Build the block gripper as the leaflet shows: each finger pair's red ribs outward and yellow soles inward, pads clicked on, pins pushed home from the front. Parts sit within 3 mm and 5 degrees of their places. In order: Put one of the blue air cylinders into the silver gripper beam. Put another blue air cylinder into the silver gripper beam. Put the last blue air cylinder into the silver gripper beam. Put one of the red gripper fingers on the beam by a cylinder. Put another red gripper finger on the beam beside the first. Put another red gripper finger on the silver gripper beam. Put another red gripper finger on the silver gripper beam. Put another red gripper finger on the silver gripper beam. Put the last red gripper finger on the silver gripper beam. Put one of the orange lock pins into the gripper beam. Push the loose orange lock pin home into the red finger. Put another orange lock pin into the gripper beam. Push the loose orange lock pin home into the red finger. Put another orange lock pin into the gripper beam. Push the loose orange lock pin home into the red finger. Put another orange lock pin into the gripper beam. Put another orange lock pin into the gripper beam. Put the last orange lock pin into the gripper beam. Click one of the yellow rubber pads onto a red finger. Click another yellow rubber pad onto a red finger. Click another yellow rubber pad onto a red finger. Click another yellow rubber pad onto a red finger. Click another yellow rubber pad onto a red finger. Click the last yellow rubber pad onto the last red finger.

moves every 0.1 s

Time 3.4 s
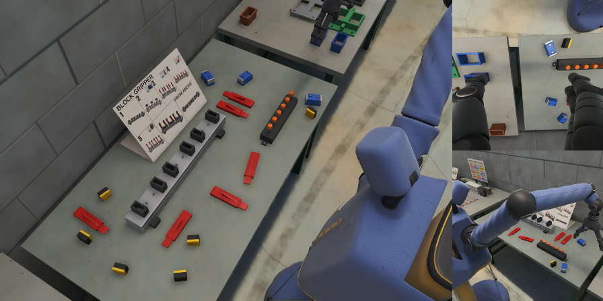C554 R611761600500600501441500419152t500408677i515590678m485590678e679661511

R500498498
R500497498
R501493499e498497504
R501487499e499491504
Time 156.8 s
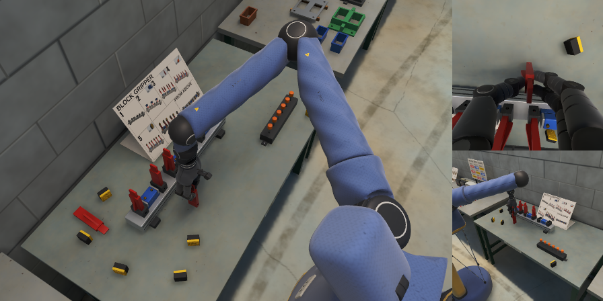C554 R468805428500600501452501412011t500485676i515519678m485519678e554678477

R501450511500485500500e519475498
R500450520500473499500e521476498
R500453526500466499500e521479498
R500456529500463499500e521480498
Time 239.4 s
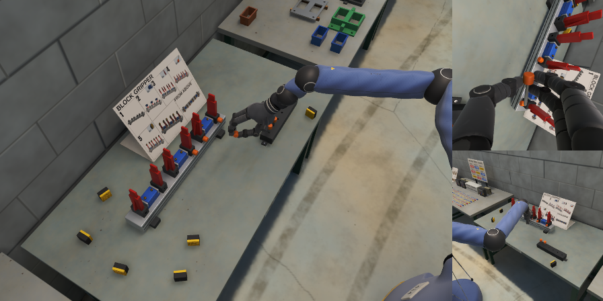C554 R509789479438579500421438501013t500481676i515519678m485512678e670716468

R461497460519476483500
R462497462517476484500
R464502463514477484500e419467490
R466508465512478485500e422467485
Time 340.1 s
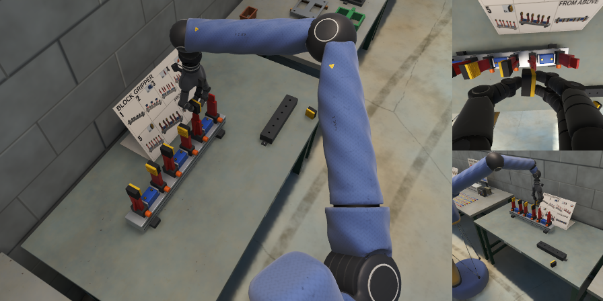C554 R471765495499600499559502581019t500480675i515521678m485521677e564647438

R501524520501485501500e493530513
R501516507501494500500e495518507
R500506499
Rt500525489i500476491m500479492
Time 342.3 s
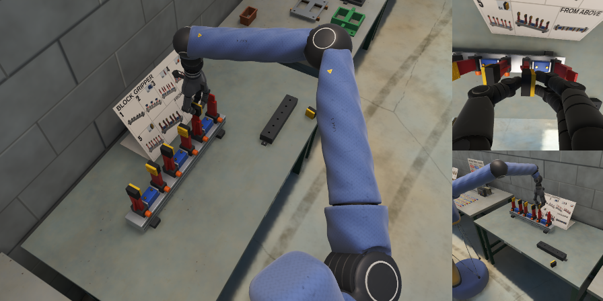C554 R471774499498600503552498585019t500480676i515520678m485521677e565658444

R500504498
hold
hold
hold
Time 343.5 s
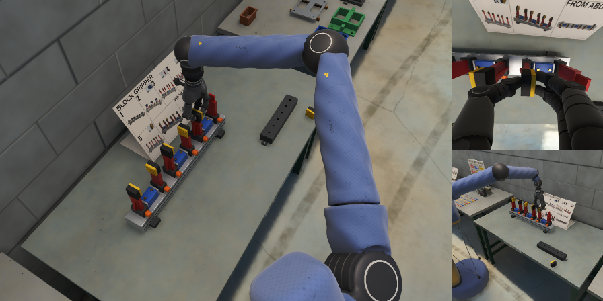C554 R471783499498600504552498585019t500479676i515521678m485521677e564663445

R501503499
R501501499
R501499499
R500497498
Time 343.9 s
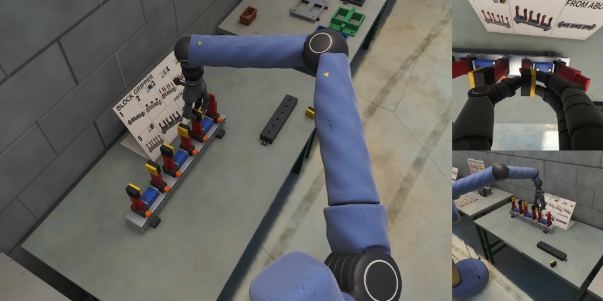C554 R471783500498600504552498585019t500479676i515521678m485521677e564663445

R500495498
R500494498
hold
hold
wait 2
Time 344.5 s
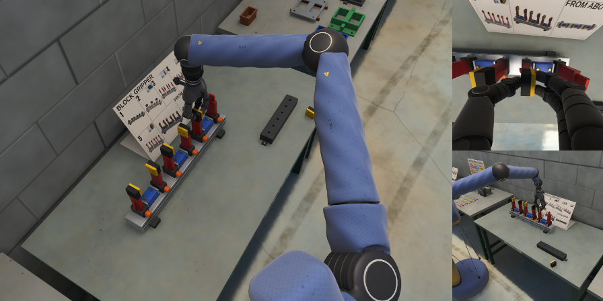C554 R471783500498600504552498585020t500479676i515521678m485521678e565663445

hold
R500497498t500513495i500488496m500489496
Rt500501500i500499500m500499500
Rt500499500i500501500m500501500
R500498498t500498500i500503500m500503500
Rt500497499i500504499m500504499
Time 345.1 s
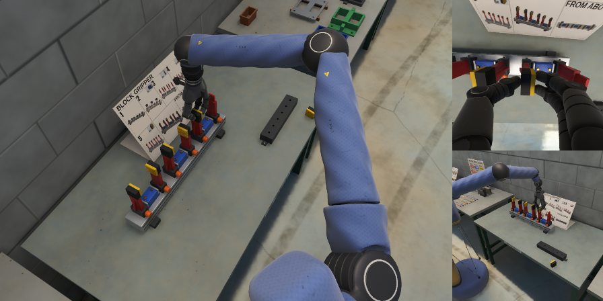C554 R471782499498600504552498585025t500476677i515523679m485524678e565663445

Rt500492499i500509499m500508499
Rt500492500m500507500
Ri500505500
hold
hold
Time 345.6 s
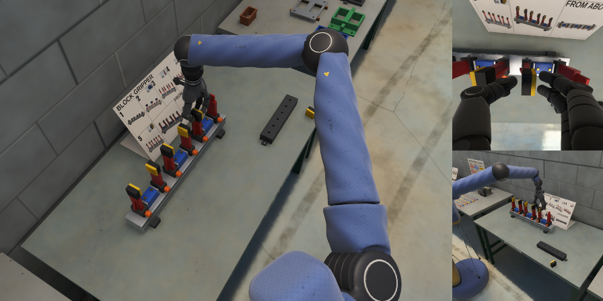C554 R471782499498600504552498585040t500468676i515531678m485531678e565663445

R500490498t500495500i500504500m500505500
R502481499500501500500t500494500i500506500m500506500
R509468501500506500500
R519458505500514500500t500497500
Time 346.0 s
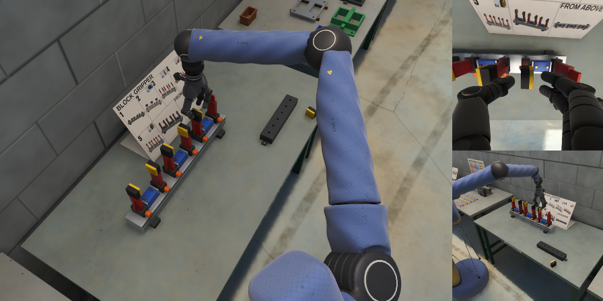C554 R473775500498600504556498583051t500463676i515536678m485536678e567660444

R534453510499525501500
R546453515499534501500e533490496
R553453519499539501500
R553454519499541500500
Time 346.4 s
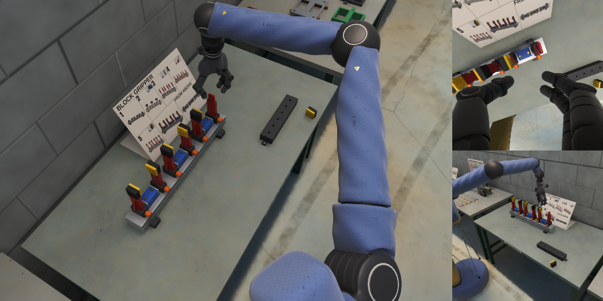C554 R491755506497600504588501548053t500462676i515537678m485537678e584654442

R554463519499541500500e527494495
R553476518499541499500e525492493
R554492518499541499500e525502497
R555506519500541500500e528514501
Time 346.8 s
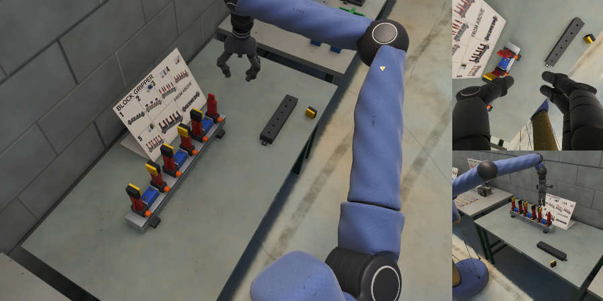C554 R515744515498600503599502487053t500461676i515537678m485537678e598652439

R555523519500541500500
R554532518500540500500
R554537518499540500500
R554539518499541500500
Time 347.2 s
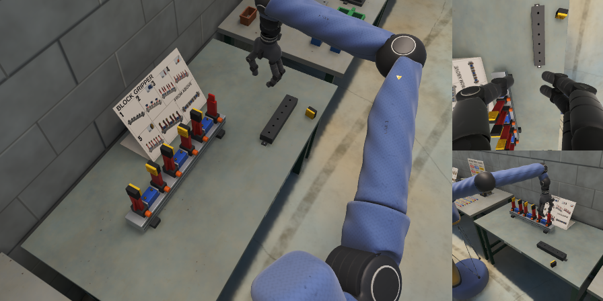C554 R540758524498600502572503431053t500461676i515537678m485537678e613664440

R553539517500540499500
R554539517500540499500
R554539518500540500500
R554539518501540500500
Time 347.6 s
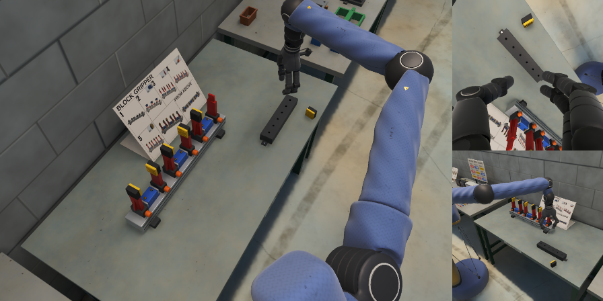C554 R564777532500600501518501402053t500461676i515537678m485537678e624678440

R553539518501540500500e511524501
R553539518500540500500
R553538517500540499500
R550539516501538499500
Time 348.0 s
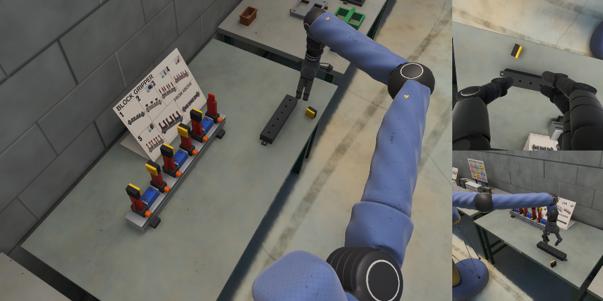C554 R588795541500600500457500410053t500461676i515537678m485537678e628688440

R539539513501530500500
R526538508501519500500
R511537503501509499500
R502536499
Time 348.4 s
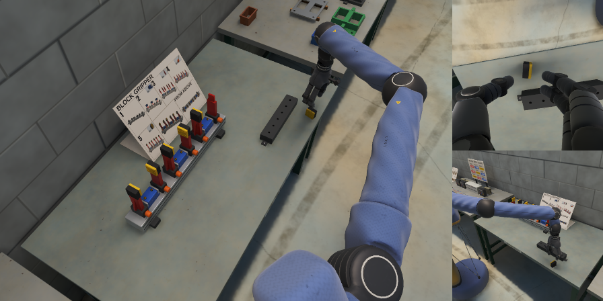C554 R601813545501600499430500428053t500461676i515537678m485537678e627698442

R498527498e492522505
R499517498
R500507498
R499500498501500501500
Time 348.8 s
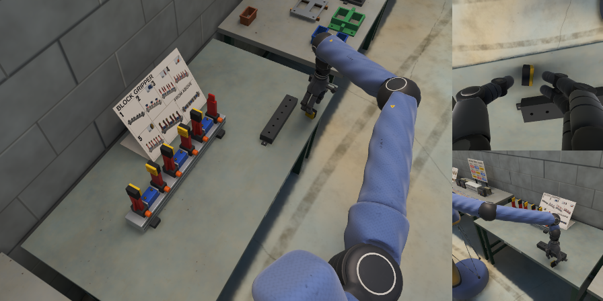C554 R601823545501600500430501428053t500461676i515537678m485537678e626703443

hold
hold
hold
hold
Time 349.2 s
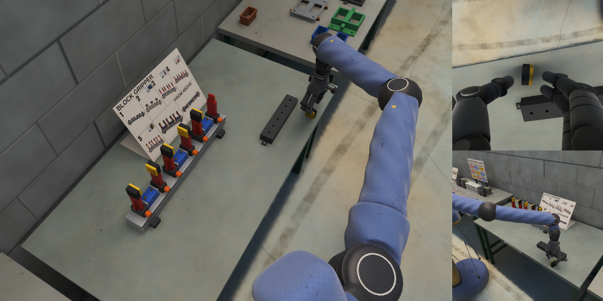C554 R601823545501600501430501428053t500461676i515537678m485537678e627703442

R501504498t500505500i500495500m500496500
R502511498
R501517498t500505500i500495500m500496500
R500519498t500505500i500495500m500496500
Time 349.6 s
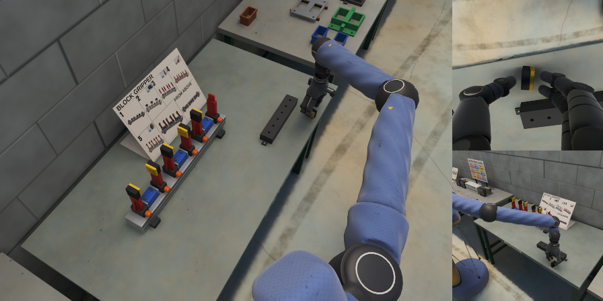C554 R601829545501600500430501428043t500467676i515532678m485533678e626705443

R501515498t500505500i500495500m500496500
R501508498501500500500t500505500i500495500m500496500
R500502498t500505500i500495500m500496500
Rt500505500i500495500m500496500
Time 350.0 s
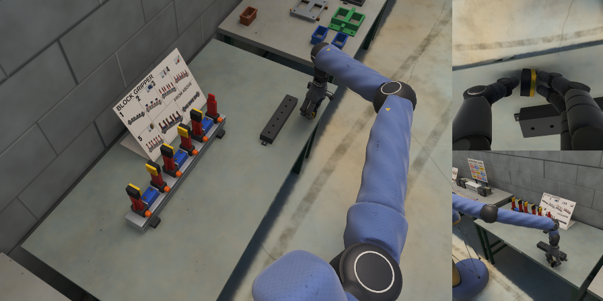C554 R601833545501600501430501428032t500473676i515526678m485528678e625708443

Rt500505500i500495500m500496500
Rt500505500i500495500m500496500
R500498498t500505500i500495500m500496500
Rt500499500i500500499m500496500
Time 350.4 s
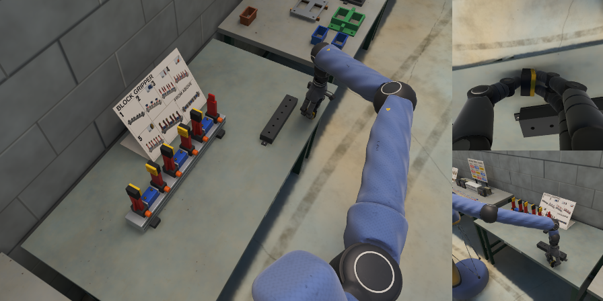C554 R601833545501600501430501428023t500477677i515522678m485524678e625708443

Rt500499500i500501500m500496501
Rt500501499i500499499m500501500
R500497498t500513496i500490498m500494498
R500490498t500523491i500482494m500486494
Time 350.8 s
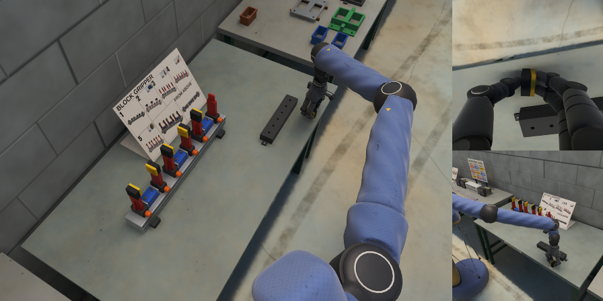C554 R601833545501600501430501428021t500479676i515522678m485523678e625708443

R500481498t500529486i500477491m500479491
R498468497t500527487i500477491
R493458496500499500500t500526488m500479492
R479453494500498500500
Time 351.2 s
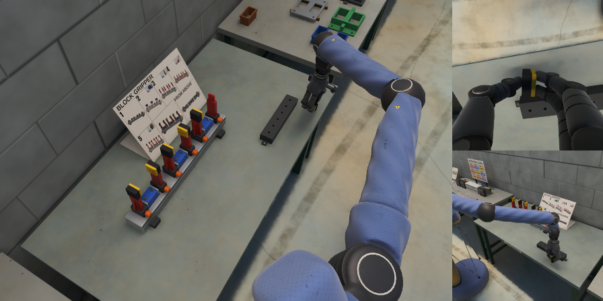C554 R599818545500600502431501428019t500480675i515521678m485522677e629703441

R464452491500498500500i500477491e485480505
R451452489499497499500e478479507
R444451488499497499500e475483508
R442452487499497500500e473482508
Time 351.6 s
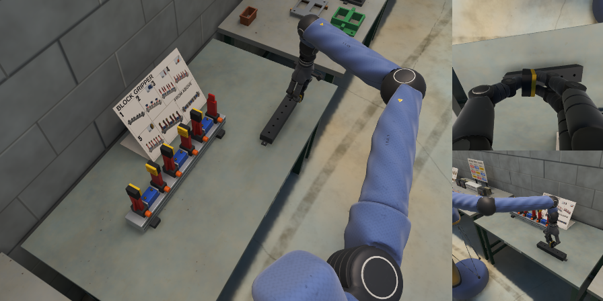C554 R577798541501600502434502425019t500480675i515521678m485522677e626694442

R443453486499496500500e468479509
R443451486499496500500e464476509
R442452487499497500500e459471508
R442456487499497500500e457468506
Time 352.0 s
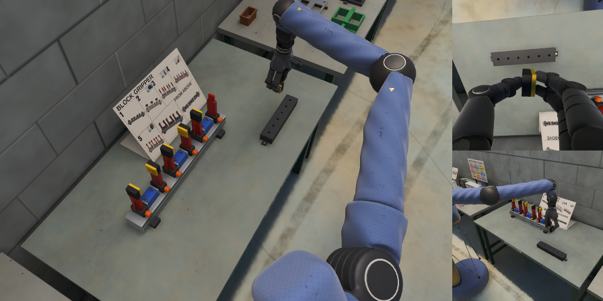C554 R552778536500600502438501421019t500480675i515521678m485522677e615682444

R443462487499497500500e455471505
R444475487500497500500e457480505
R444488487500496500500
R444494487499496500500
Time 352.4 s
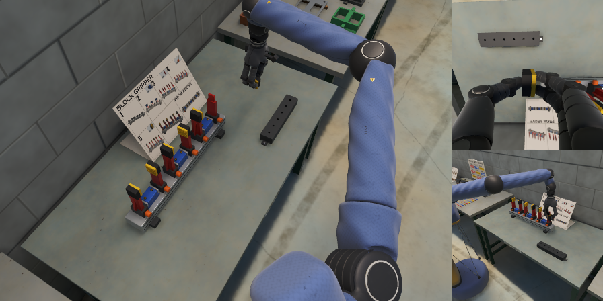C554 R527769531501600501443502418019t500480675i515521678m485522677e598672446

R444498487499497500500e453491503
R444499487500497500500e453489501
R443496486501496501500e454496502
R445498487500496501500e454504502
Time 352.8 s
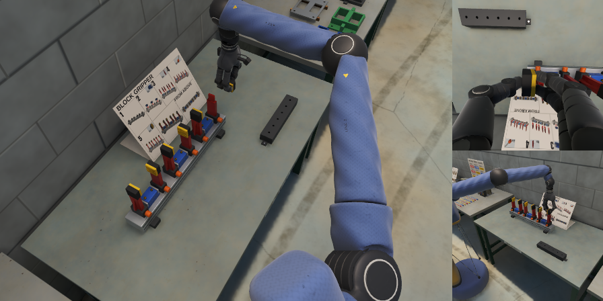C554 R501769526501600501447501415019t500480675i515521678m485522677e579667447

R449501488500497501500e455505501
R461505491500498500500
R475505493
R489502495501499501500
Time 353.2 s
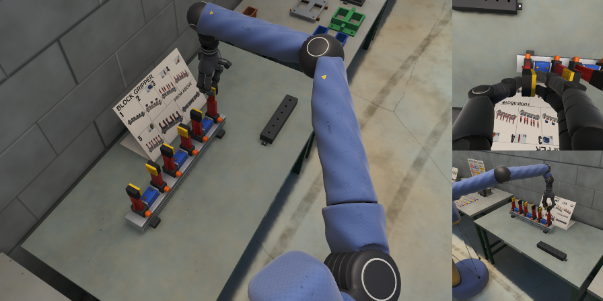C554 R486771524501600501449501414019t500480675i515521678m485522677e564668447

R497498498t500525489i500476490
R501497498500500501500
hold
hold
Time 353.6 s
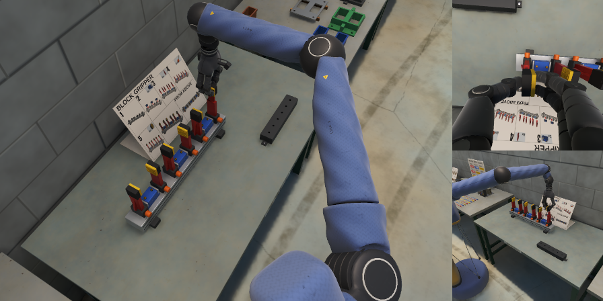C554 R486771523500600501449501414019t500480676i515521678m485522677e564669447

hold
hold
hold
hold
hold
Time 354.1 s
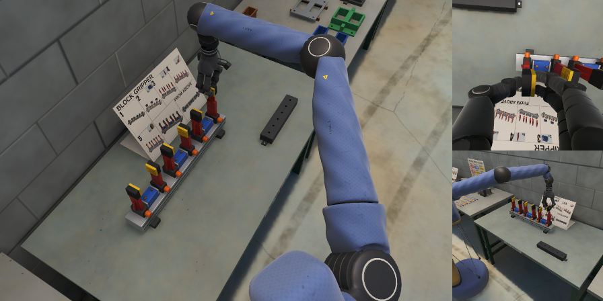C554 R486771524500600501449501414019t500480676i515521678m485522677e564669447

R500500499
R500502499499501500500
R500503499497501500500
R500504499497501500500
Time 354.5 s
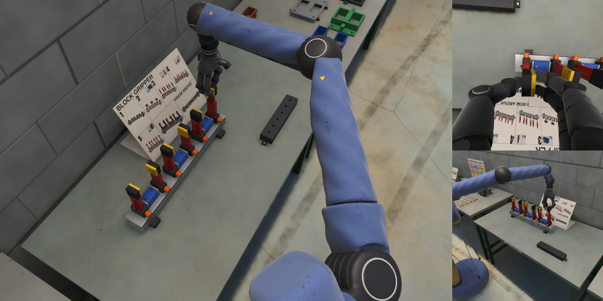C554 R486773524500600498449498414019t500480676i515521678m485522677e562670447

R500505499
R501504499500501500500
R501503498
R501502498
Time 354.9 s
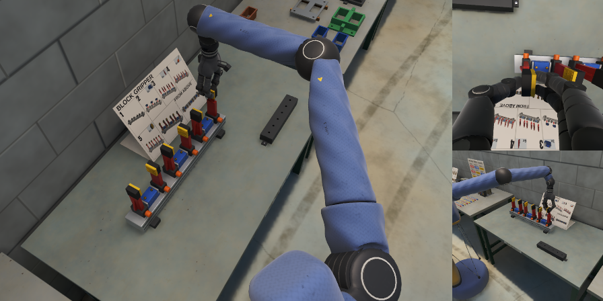C554 R486775524500600497448498415019t500480676i515521678m485522677e562672448

R500501498
hold
R500498498
hold
R500498498
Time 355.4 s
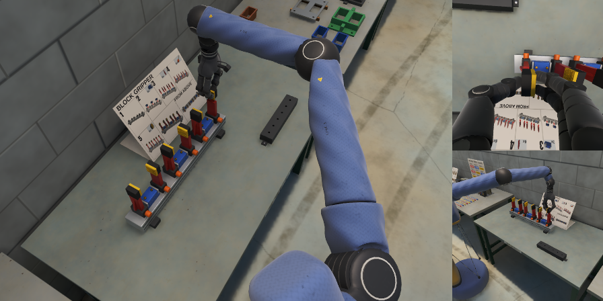C554 R486776524500600497448498415019t500480676i515521678m485522677e562672448

R500502498
R500507498
R500513498
R501516498
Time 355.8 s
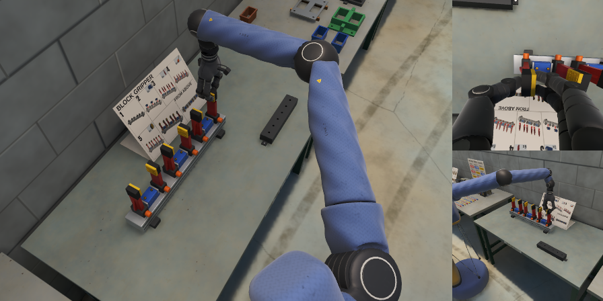C554 R486781524500600497448498415019t500480676i515521678m485522677e562674448

R501514498
R500509498
hold
hold
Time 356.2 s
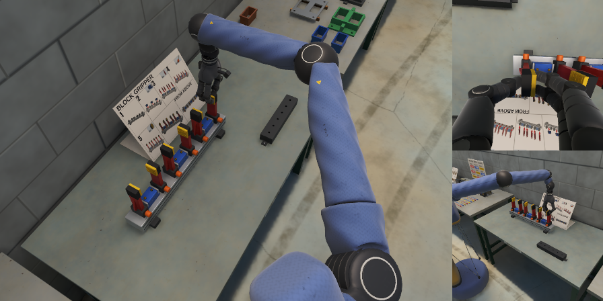C554 R486783524500600498448498415019t500480676i515521678m485522677e562676449

R500503499
R500501499
R500499498
R500497498
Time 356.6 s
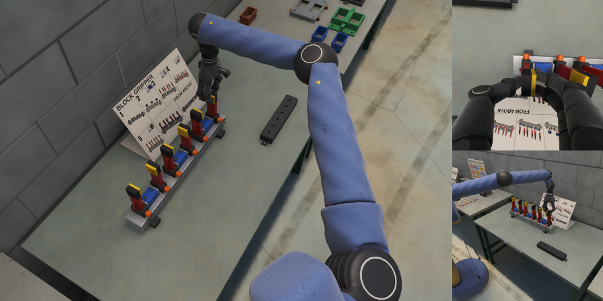C554 R486783524500600497448498415019t500480676i515521678m485522677e562676449

R500495498
R500494498
hold
hold
hold
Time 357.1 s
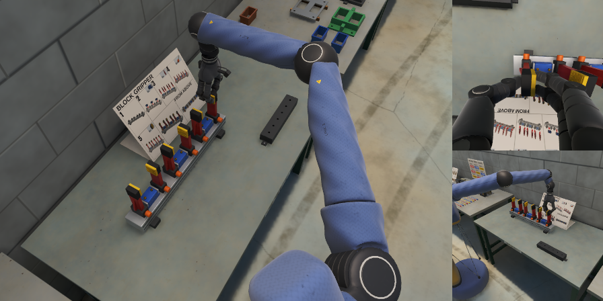C554 R486783524500600497448498415020t500480676i515521678m485522677e562676449

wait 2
R500497498t500513495i500487495m500489496
Rt500501500i500499500m500499500
R500498498t500499500i500501500m500501500
Rt500498500i500503500m500503500
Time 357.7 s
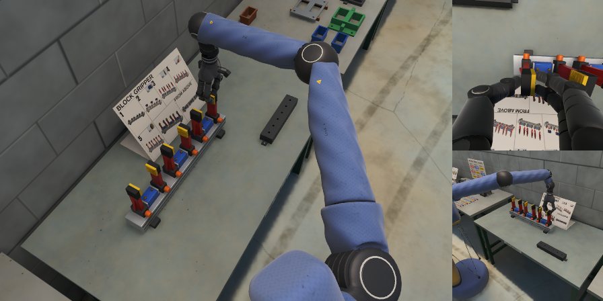C554 R486783524500600497448498415024t500477677i515523678m485524678e562676449

Rt500497499i500503499m500504499
Rt500491500i500508500m500508500
Rt500491500
Rm500504500
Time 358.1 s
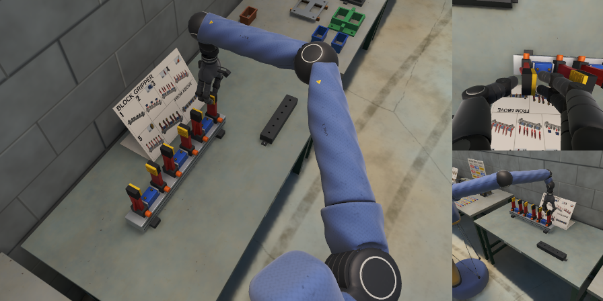C554 R486783524500600497448498415039t500469677i515530678m485531678e562676449

Rm500501500
hold
R501496497t500496500i500505500m500504501
R507484494t500491500i500510500m500510501
R515472490e515485497
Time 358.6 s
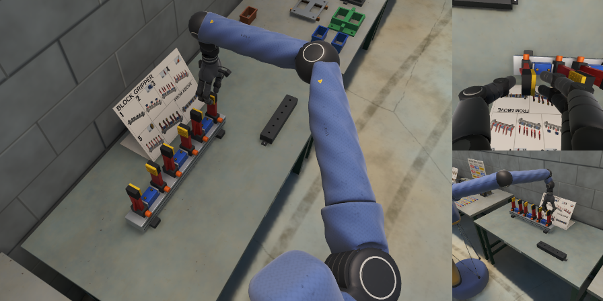C554 R487780524500600497448498415049t500464677i515535678m485534678e564675449

R527463483t500494500m500506500
R537462477i500502500
R542468474
R543475473
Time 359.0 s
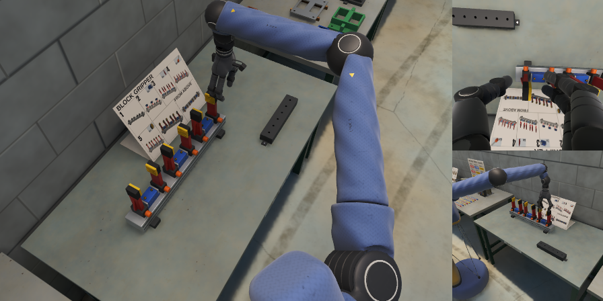C554 R502765515500600499448499415060t500458676i515540678m485540678e585666446

R542478474e543491492
R539479476e538486489
R530483480e526486490
R519488486e513492494
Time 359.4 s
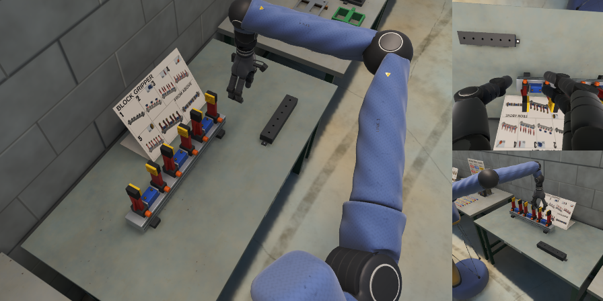C554 R518757505499600498448498415060t500458676i515540678m485540678e605660441

R509494493e502498499
Re496500501
R500499499
hold
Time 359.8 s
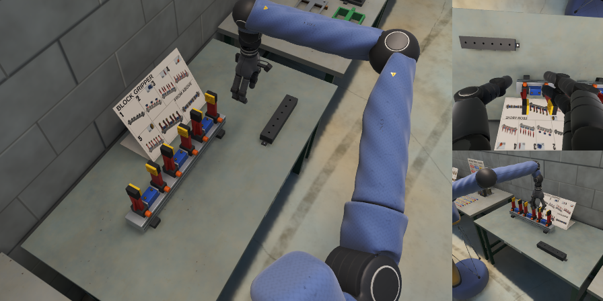C554 R520757504500600497448498415060t500458676i515540678m485540678e606659440

hold
hold
hold
hold
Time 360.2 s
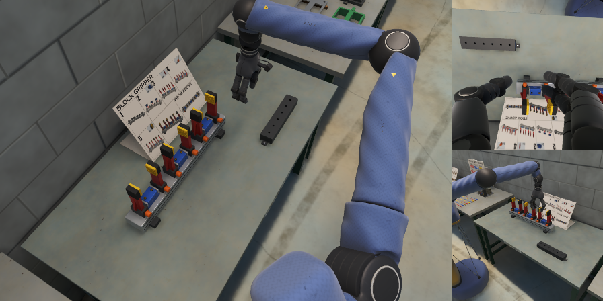C554 R520756504500600497448498415060t500458676i515540678m485540678e606659440

hold
hold
hold
hold
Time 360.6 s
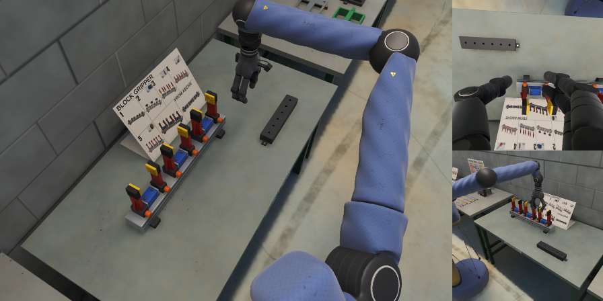C554 R520756504500600497448498415060t500458676i515540678m485540678e606659440

hold
hold
hold
hold
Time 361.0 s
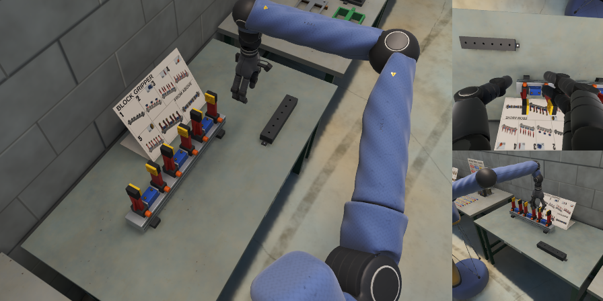C554 R520756504500600497448498415060t500458676i515540678m485540678e606659440

done
